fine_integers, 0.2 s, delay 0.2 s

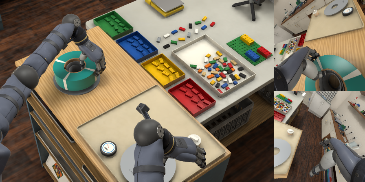R 596 6 1167, 0 0 -100, 100 0 0, 96, tips 15 -12 123, 21 106 124, 4 106 125, -13 107 122, -28 104 102. L 487 666 931, -11 5 -99, -76 64 12, 47, tips 15 -14 125, 20 -77 125, 4 -75 126, -12 -71 122, -28 -72 109. Camera 250 -602 2218, 22 63 -74, 95 -30 3
59643,583,116661,22211,22210,-26,9600,1493,-1194,12310,2112,10564,12424,394,10617,12530,-1256,10667,12163,-2816,10435,10223,48719,66568,93129,12911,-27691,-1410,4660,1536,-1434,12477,2001,-7690,12549,364,-7498,12577,-1224,-7110,12179,-2795,-7189,10931

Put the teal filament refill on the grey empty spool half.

59605,446,116681,22216,22213,-5,9600,1493,-1193,12310,2112,10562,12425,394,10616,12531,-1256,10666,12164,-2816,10434,10224,48724,66418,93413,12907,-27651,-1641,6735,1529,-253,12372,2018,-9056,12543,371,-8873,12561,-1220,-8578,12168,-2751,-8676,10885
